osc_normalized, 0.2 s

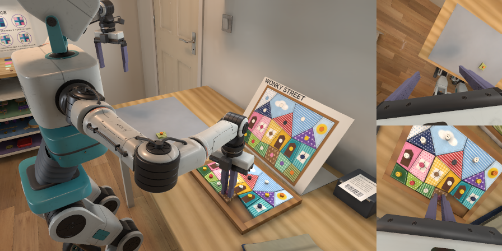R 381 -478 816, 0 0 -100, 29 -96 0, 13. L 332 280 1045, 0 0 -100, 50 -87 0, 128. Base. Camera -94 -908 1451, 50 69 -52, 81 -59 0

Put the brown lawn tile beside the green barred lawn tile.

[0.000, 0.000, 0.000, 0.000, 0.000, 0.000, 0.54, 0.000, 0.000, 0.000, 0.000, 0.000, 0.000, -1.00, 0.000, 0.000, 0.000]
